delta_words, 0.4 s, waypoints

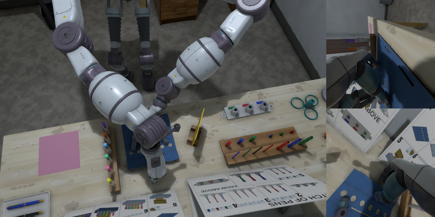R -35 950 216, -20 95 25, 19 29 -94, 40, tips 21 27 153, 29 88 155, 6 89 154. L -55 972 307, 16 56 -81, 98 0 20, 85, tips 21 14 152, 22 -127 154, 8 -55 93. Base. Camera 987, 1 90 44, 100 -1 0

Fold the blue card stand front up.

R left 2 down 1 away 12 ccw 1 close 1t500500500i500500500m500500500 L right 2 down 16 near 2 tipaway 1 close 15t514485504i506514503m500500500
